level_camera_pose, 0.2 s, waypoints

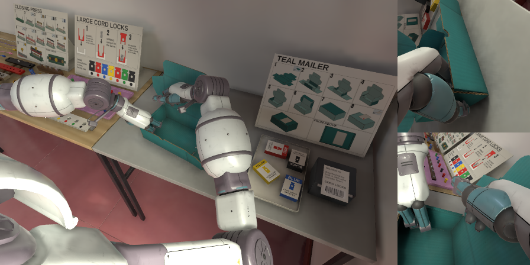R -101 623 671, -19 97 15, -56 -23 80, 0, tips 84 117 98, 32 83 120, 7 86 128. L -239 716 682, 9 88 47, -94 -9 33, 5, tips 19 -56 152, 31 -79 155, 6 -84 153. Base. Camera 1548, -2 74 67, 100 3 0
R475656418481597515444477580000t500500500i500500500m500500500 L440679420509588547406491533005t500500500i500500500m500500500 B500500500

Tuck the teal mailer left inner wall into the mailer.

R484652409481597514444477580000t500501500i501515507m500518508 L439680420506588548405490529000t501495498i499504499m500501500
